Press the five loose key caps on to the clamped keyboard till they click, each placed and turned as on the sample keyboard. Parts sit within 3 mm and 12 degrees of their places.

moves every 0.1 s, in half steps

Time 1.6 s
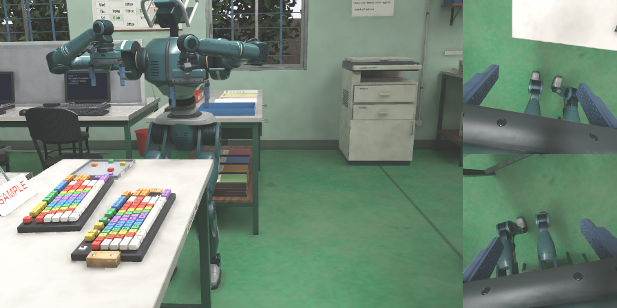C514 R378545703500600501401500517110e319522737 L463559655500600500402500518110e524516696

hold
hold
B502503501
B503506501
B505508502
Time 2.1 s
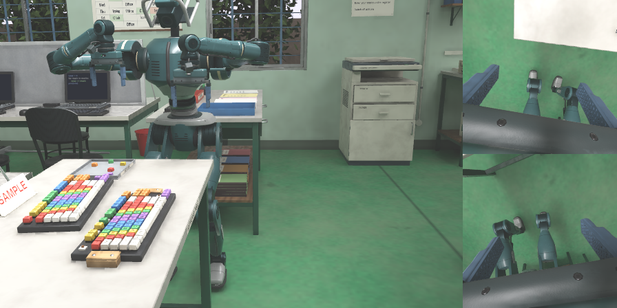C514 R380545702500600501401500517110e321522736 L465559654500600500402500517110e525515696

B506511502
B508514503
B510516503
B511518504
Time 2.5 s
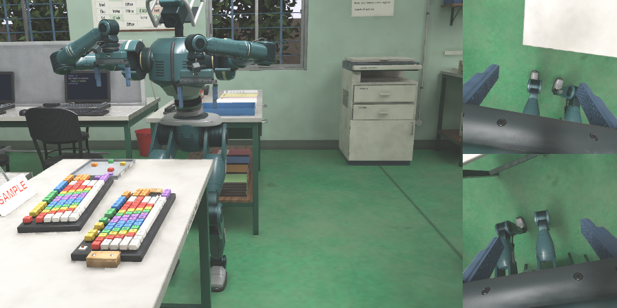C514 R386545697500600500401500516110e326522730 L471559649500600500401500517110e531516692

B512521505
B514523505
B515526505
B516528506
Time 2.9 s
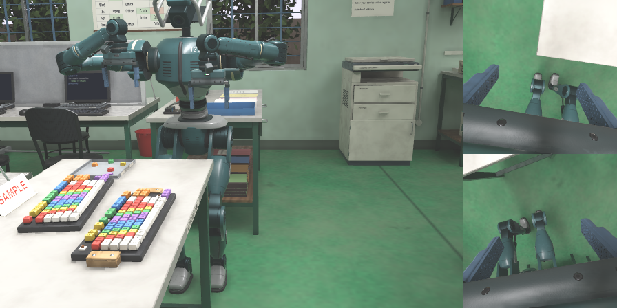C514 R396545689500600501401500515110e335522722 L482559642500600500401500515110e541515686

B517530507
B519531507
B520533507
B521535507
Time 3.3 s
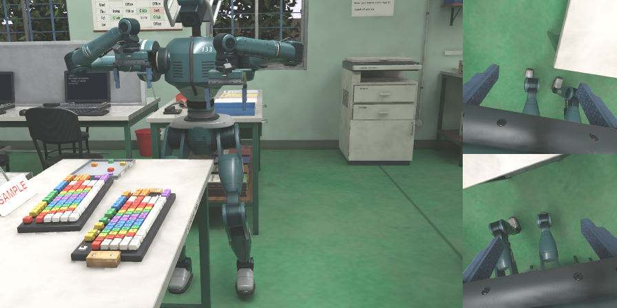C514 R410545677500600501401500512110e348522709 L497559633500600500401500513110e555516679

B521536508
B522537508
B522538508
B523540508
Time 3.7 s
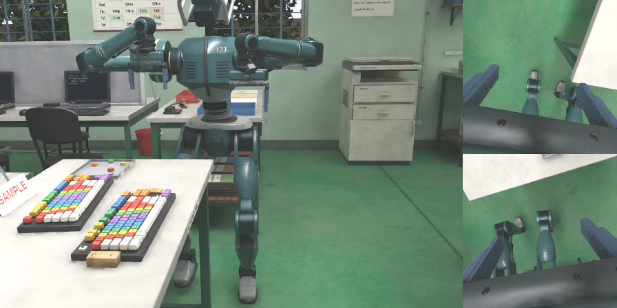C514 R427545665500600501401500510110e364522696 L515559623500600500401500511110e571516670

B523540509
B524541509
B524541509
B525542509
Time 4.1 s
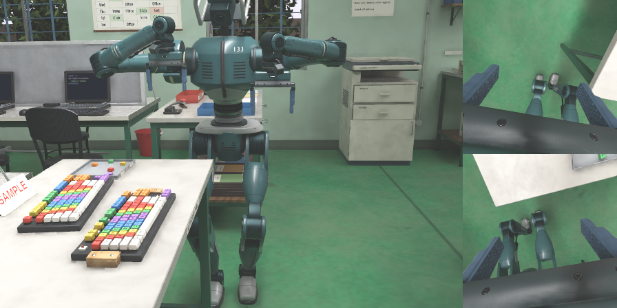C514 R445545652500600500400500507110e382522681 L535559612500600500400500508110e589516660

B524541509
B524541509
B524541509
B524540508
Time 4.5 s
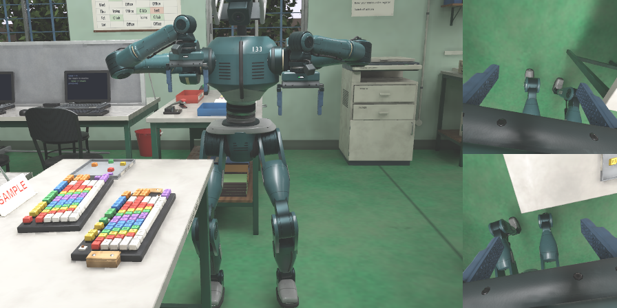C514 R465545639500600500400500505110e400522666 L555559601500600500400500505110e609516651

B523539508
B522538508
B521537508
B521536508
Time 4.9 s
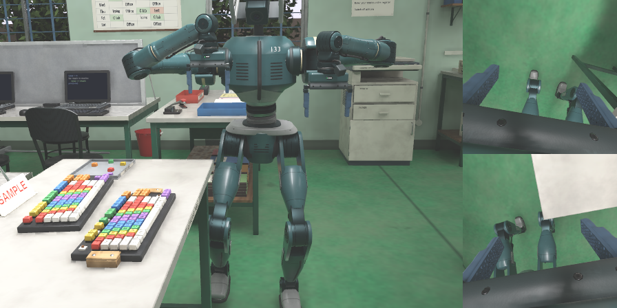C514 R481545629500600501400500503110e418522653 L572559593500600500400500503110e626516643

B521535508
B520533507
B518532507
B517530506
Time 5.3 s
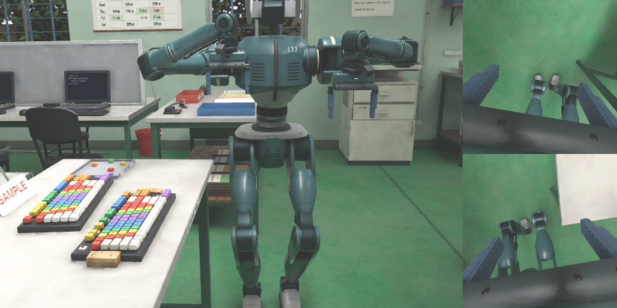C514 R498545618500600501400500500110e433522642 L590559585500600500400500501110e642516636

B516528506
B515525505
B514523505
B513521505
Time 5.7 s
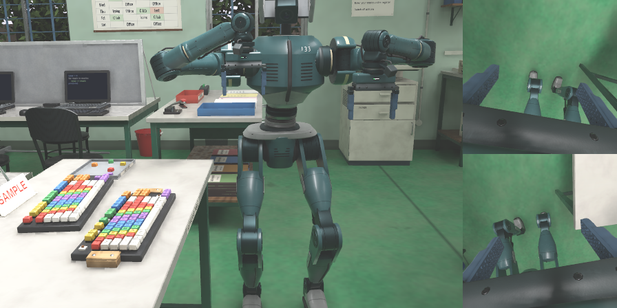C514 R510545611500600500400500499110e445522634 L603559579500600500400500499110e654516632

B511519504
B509516503
B508513503
B506510503
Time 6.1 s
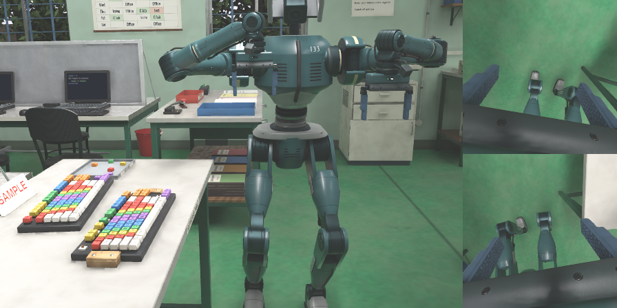C514 R518545607500600500400500498110e453522629 L611559576500600500400500498110e662516629

B505508502
B503505501
hold
B502501498
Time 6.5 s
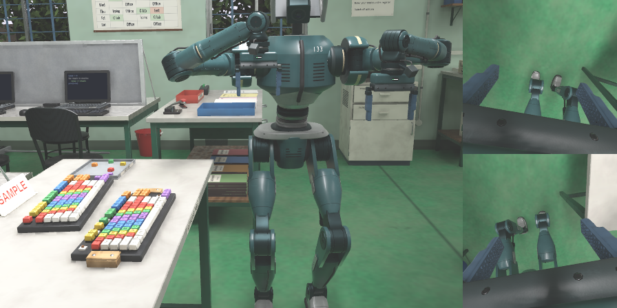C514 R520545606500600501400500497110e456522627 L613559575500600500400500498110e665516628

B508503494
B515506490
B523508485
B530510480
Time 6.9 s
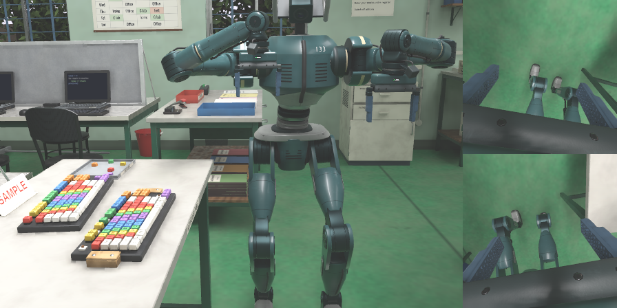C514 R519545601500600500400500500110e456522624 L612559568500600500400500501110e665516619

B537511475
B543513471
B549515466
B553517463
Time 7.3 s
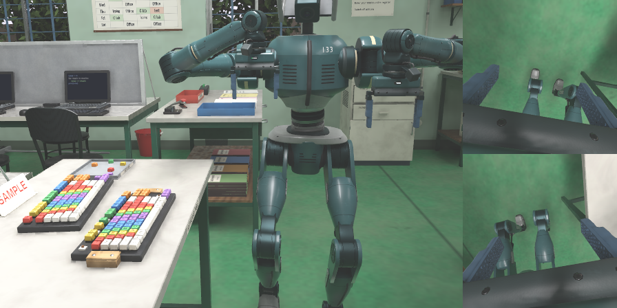C514 R516545585500600500401500510110e455522616 L605559543500600500401500510110e663515593

B557518460
B562519457
B565519456
B568520454
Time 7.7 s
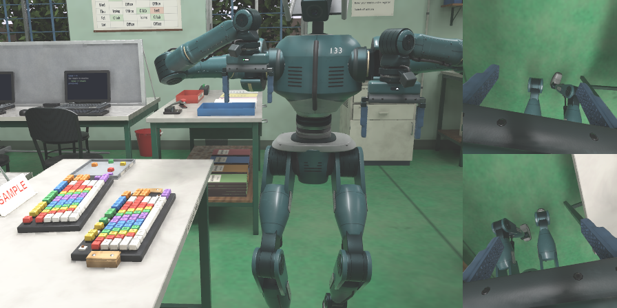C514 R511545568500600500402500521110e453522604 L594559516500600500402500521110e657515556

B569520453
B570521452
B571521451
B570521452
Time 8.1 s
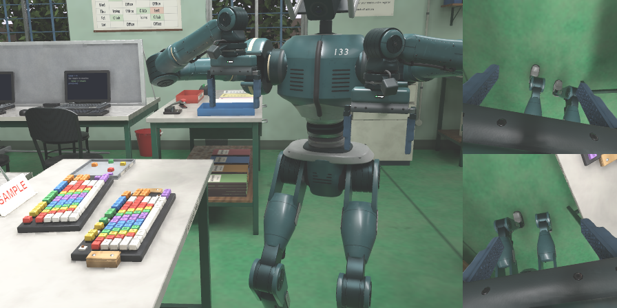C514 R500545544500600501407500536110e449522590 L573559480500600500407500537110e644515514

B568520453
B565519455
B562518457
B559518459
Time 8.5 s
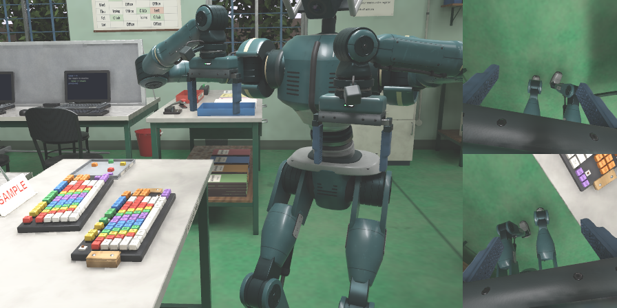C514 R487545526500600501412500548110e444522578 L552559453500600500413500549110e626515476

B555517462
B550516466
B545514469
B538512474
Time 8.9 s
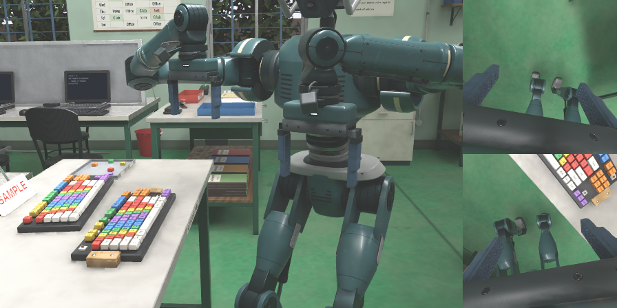C514 R478545515500600501417500556110e438522569 L536560436500600500417500556110e609516449

B532510478
B525508483
B517506487
B510504493
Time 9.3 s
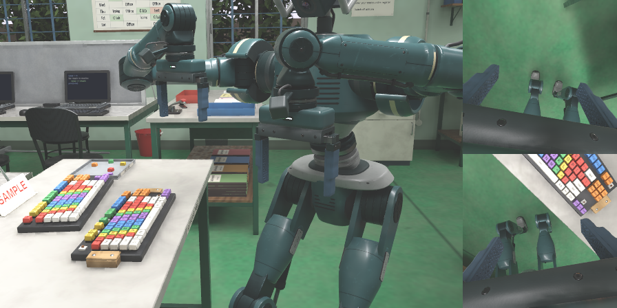C514 R472545508500600501420500560110e435522565 L525560426500600500421500561110e599516436

hold
hold
hold
hold
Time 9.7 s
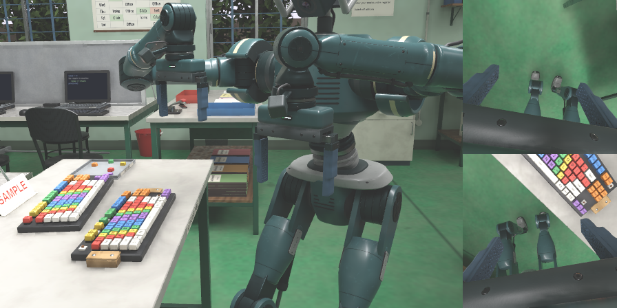C514 R471545508500600501420500561110e435522565 L525559426500600500421500561110e598516435

hold
hold
B505497498
B515490494
B524485491
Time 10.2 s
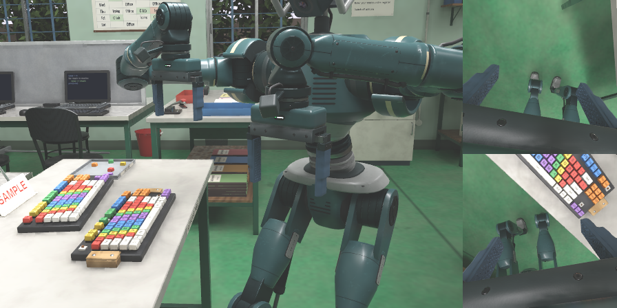C514 R467545508500600500421499561110e432522564 L520559425499600500421499562110e595516433

B525485491
B515491494
hold
hold
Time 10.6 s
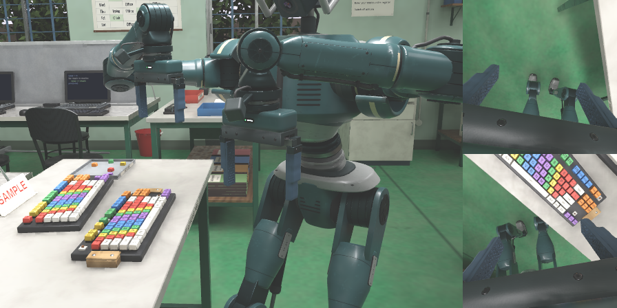C514 R459545507500600501422500563110e425522564 L511560423500600500422500563110e584516430

hold
hold
hold
hold
hold
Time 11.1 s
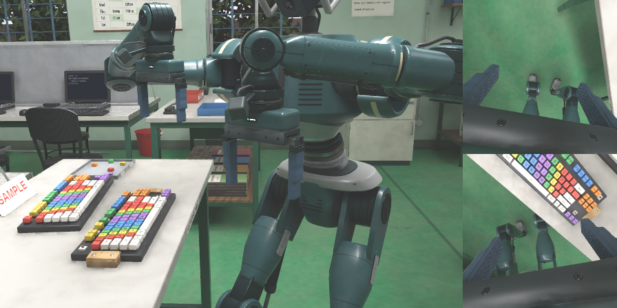C514 R460545507500600501422500563110e425522564 L512559423500600500422500563110e585516430

hold
R494502510500508500460e497490518
R484504524497518501460e494482543
R469512546497532503460e493470581
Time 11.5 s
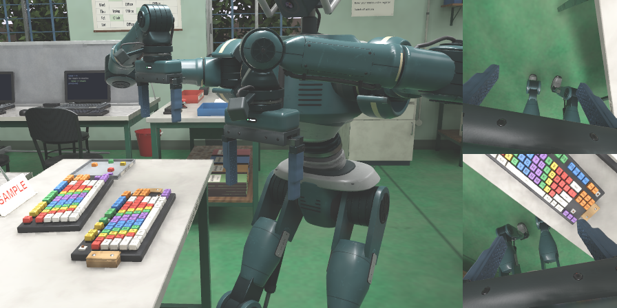C514 R458546510499600500428500569096e424521568 L511559423500600500422500563110e585516430

R458520565497548503460e496468610
R446530584496562505460e504488630
R440538595496568505460
R437544598497572507460
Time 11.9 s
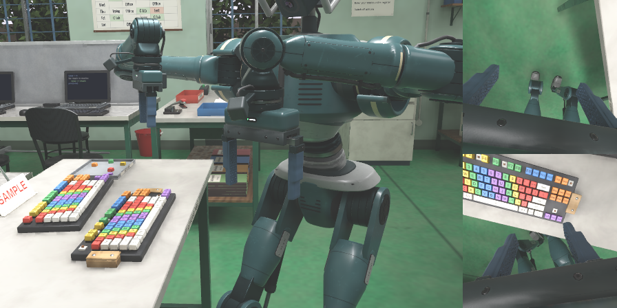C514 R446553528495600498466500594060e425518594 L511559423500600500422500563110e585515430

R437546598498574510461
R437550596498572510500
R437552598501572509500
R437554598503572510500
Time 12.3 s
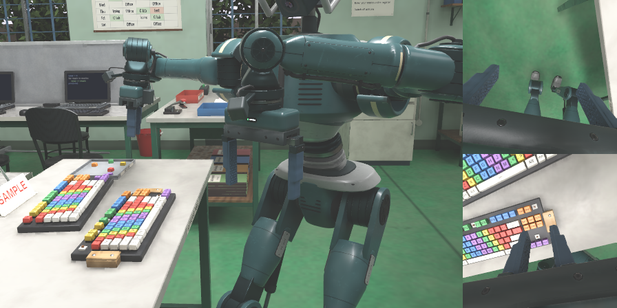C514 R433564549488599502519500598025e435522619 L511559423500600500422500563110e585515430

R437556598505572510500
R437558598505572510500
R437560598505572508500
R437562598505572508500
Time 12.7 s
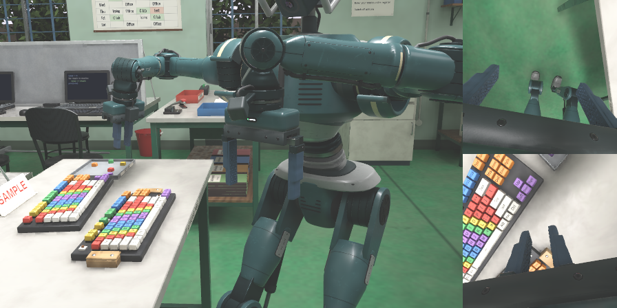C514 R420576570486598513567500575025e446522634 L511559423500600500422500563110e585515430

R436564600506572507500e532496529
R437564598507572505500e521500519
R439564592505570504500
R445562582504560501500
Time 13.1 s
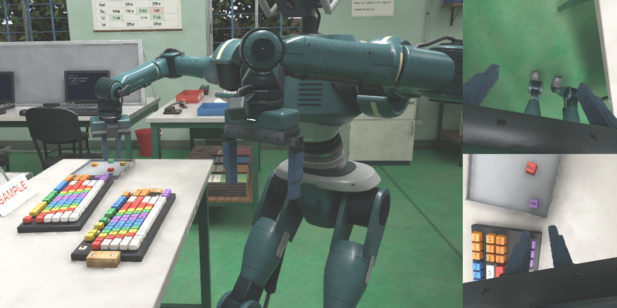C514 R407590591492597524595500531025e451521638 L511559423500600500422500563110e585516430

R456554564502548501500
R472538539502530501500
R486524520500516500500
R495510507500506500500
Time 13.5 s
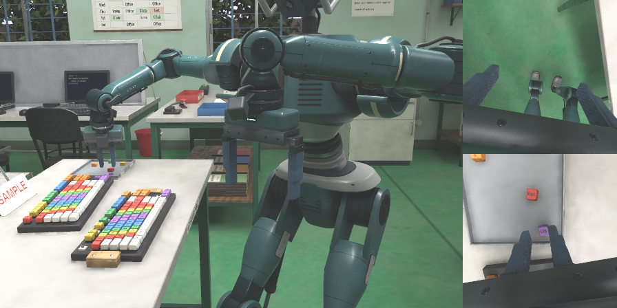C514 R402597599498597526599499512025e450521638 L511559423500600500422500563110e585516430

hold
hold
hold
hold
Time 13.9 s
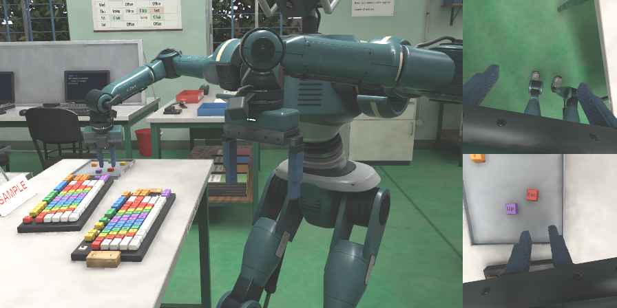C514 R402597599497597526599500511025e450521637 L511559423500600500422500563110e585516430

hold
R494500528500518500500
R489500556500536500500
R486502570500544500500
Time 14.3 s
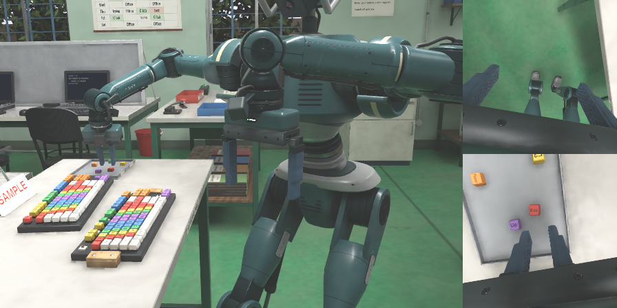C514 R400597604501597526600500499025e451520639 L511559423500600500422500563110e585516430

R486500563500540500500e513504511
R493500540500526500500
hold
R499500502
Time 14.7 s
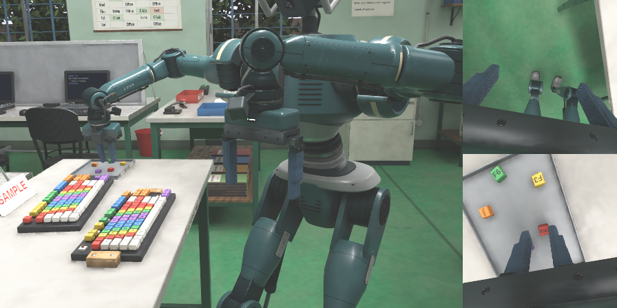C514 R399598613505597526598500479025e453520640 L511559423500600500422500563110e585515430

hold
R500502500
R506512502
R511522504
R509530505
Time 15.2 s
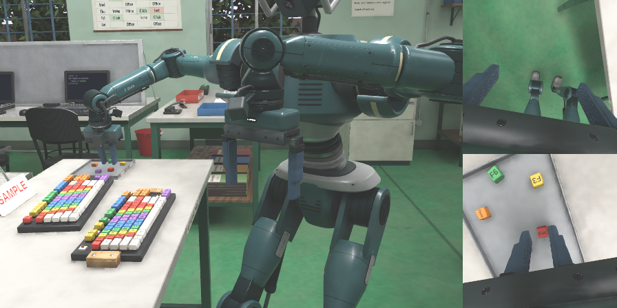C514 R400600613505596526598500480025e453520640 L511559423500600500422500563110e585516430

R504530501
R500520500
R500508500500500500486
hold
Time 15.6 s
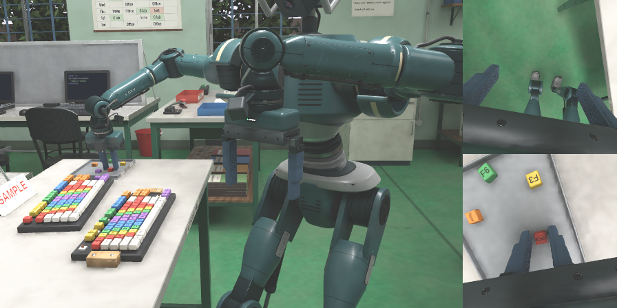C514 R400604614505596526598500480021e453520640 L511559423500600500422500563110e585516430

hold
hold
R500498500
R500486500
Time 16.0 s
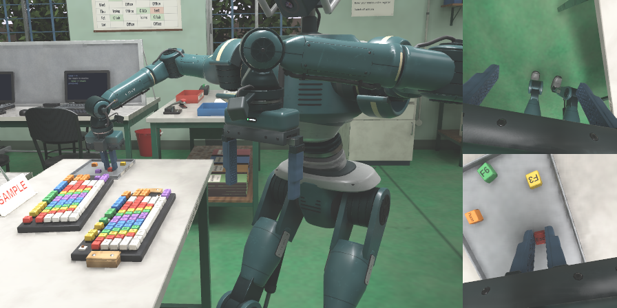C514 R400604614505596526598500480016e453520640 L511559423500600500422500563110e585516430

R501472498
R501456492500498500500
R503446482500494500500
R507458460500486500500
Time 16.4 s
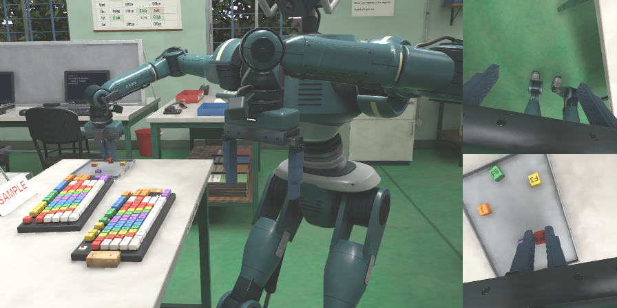C514 R401594611504597526599500483016e454519641 L511559423500600500422500563110e585516430

R511476433500478500500
R513490404500470500500
R518498387500464500500
R520502375500460500500
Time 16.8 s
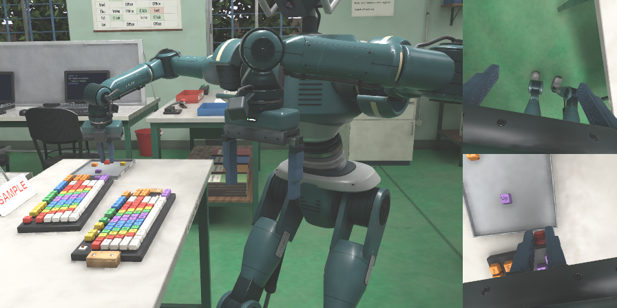C514 R404592590498597526600500506016e448521636 L511559423500600500422500563110e585516430

R520500375500460500500
R520500375500460500500
R520500375500460500500
R519500377500460500500
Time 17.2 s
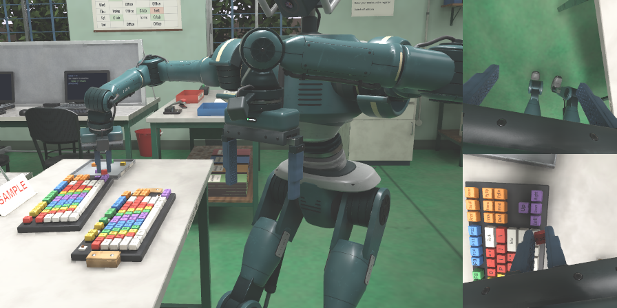C514 R408593564491596525594500535016e437525622 L511559423500600500422500563110e585515430

R520500375498460499500e450516412
R520500375498460499500
R518498376500460500500
R519500377500460500500
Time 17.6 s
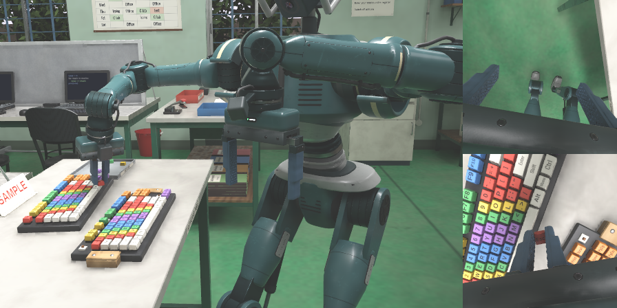C514 R412593537484597521579499561016e427529602 L511559423500600500422500563110e585516430

R520500375500460500500
R520498375498460499500
R520498375497460501500
R520500375499458502500
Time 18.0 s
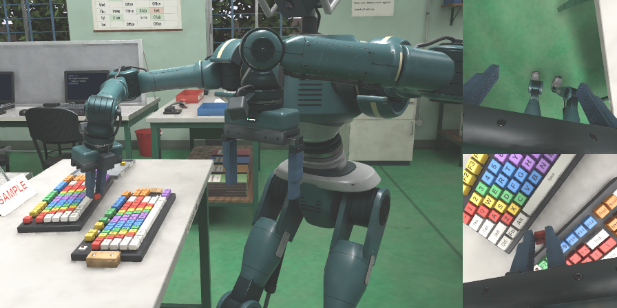C514 R416592510479597515558500582016e424531579 L511559423500600500422500563110e585516430

R519500377500460500500
R519500377498460499500
R519500377497460501500
R519500377499458502500
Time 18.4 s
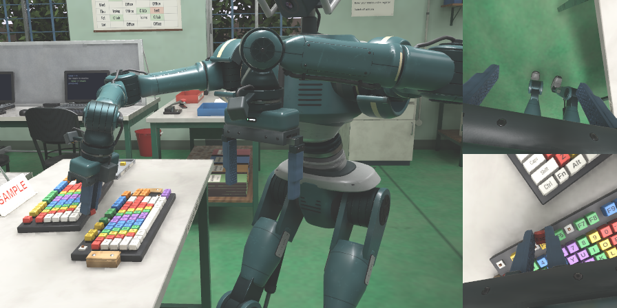C514 R420593484476597509531499595016e427532557 L511559423500600500422500563110e585516430

R519500379499460502500
R516506397498466499500
R513512417498472499500
R507514449497484501500
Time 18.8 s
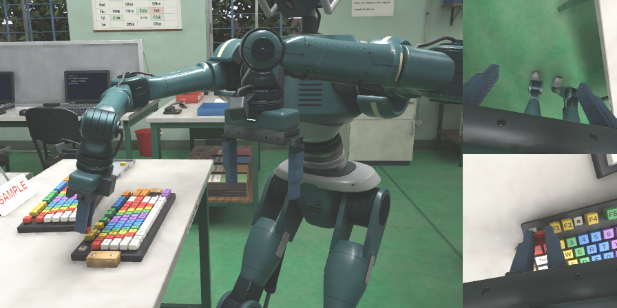C514 R424594464474597503509500600016e436533538 L511559423500600500422500563110e585516430

R503514471497492501500
R500510489500496500500
hold
R500500500500500500500
hold
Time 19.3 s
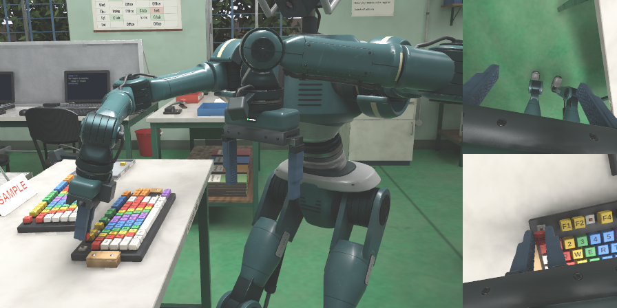C514 R424596461474597502506500600016e438534535 L511559423500600500422500563110e585516430

R497500501
R493508502
R490514503
R493518502
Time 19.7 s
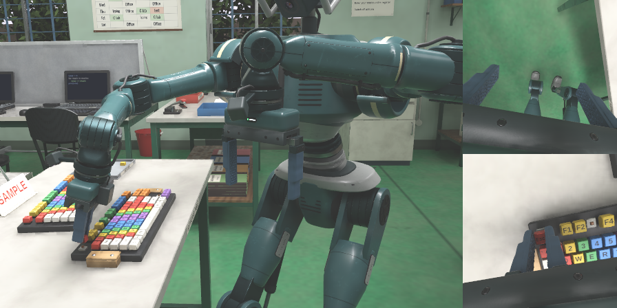C514 R423597462474597502506500600016e438534535 L511559423500600500422500563110e585516430

R497518501
R500516500
R500514500
R500512500
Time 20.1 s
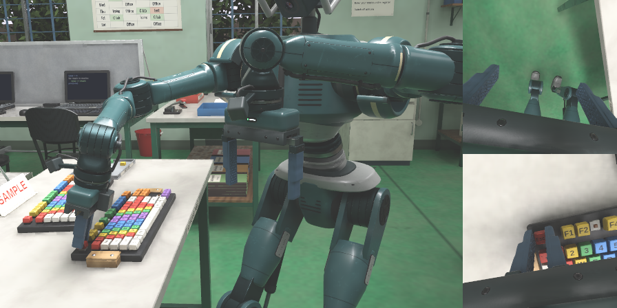C514 R422600462474597502506500600016e439536535 L511559423500600500422500563110e585516430

R500510500
hold
hold
R500504500
R500500500
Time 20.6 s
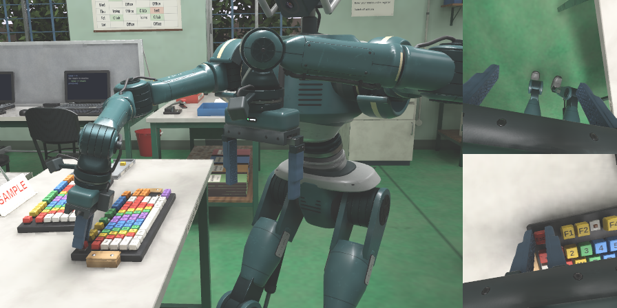C514 R422600462474597502506500600016e439536535 L511559423500600500422500563110e585516430

R500498500
hold
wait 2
R500498500500500500515
R500496500500500500503
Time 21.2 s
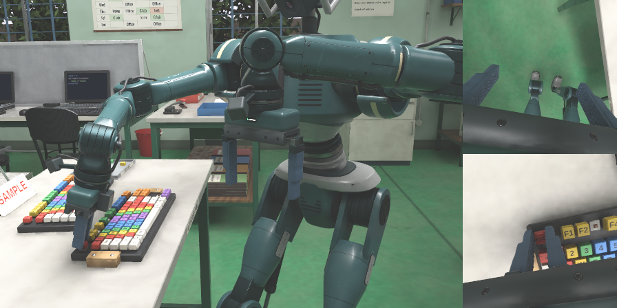C514 R422600462474597502506500600021e438536535 L511559423500600500422500563110e585516430

R500488500
R500478500499500502500
R499466504
R500464511501500503506
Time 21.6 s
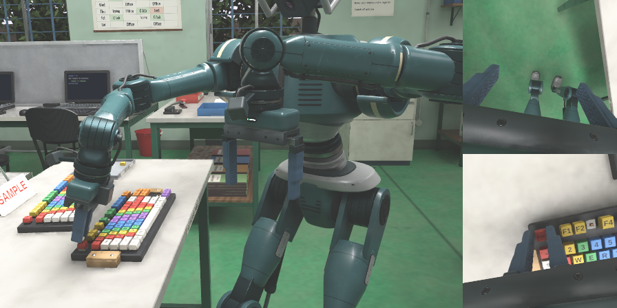C514 R422596462473596501506500600019e438534536 L511559423500600500422500563110e585516430

R497474531501500503500
R493490557501500503500
R488498587500500504500
R487500611
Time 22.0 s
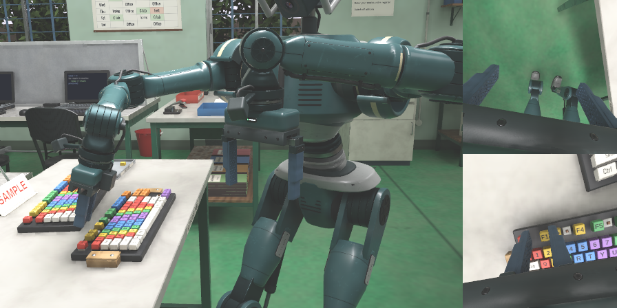C514 R421592473471596502506500600025e431532547 L511559423500600500422500563110e585516430

R486500625501500503500
R487502628501500503500
R486502632500500504500
R485502629
